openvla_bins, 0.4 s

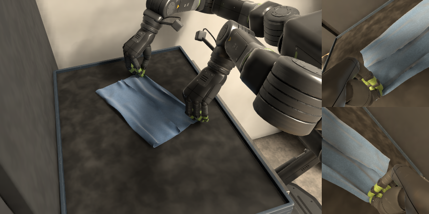R -66 -113 957, 4 75 67, -80 42 -43, 0, tips 13 41 124, 21 49 125, 1 50 125, -13 47 122, -28 49 110. L 95 17 802, 4 74 67, 80 -43 42, 0, tips 14 -40 124, 21 -48 125, 5 -49 125, -12 -47 122, -28 -49 109. Camera 567, -4 -74 -67

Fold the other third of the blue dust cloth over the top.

114 118 106 128 128 127 0 128 128 128 128 127 128 128 128 128 128 128 128 128 128 128 113 118 106 127 127 129 0 128 128 128 128 128 128 128 128 128 128 128 128 128 128 128
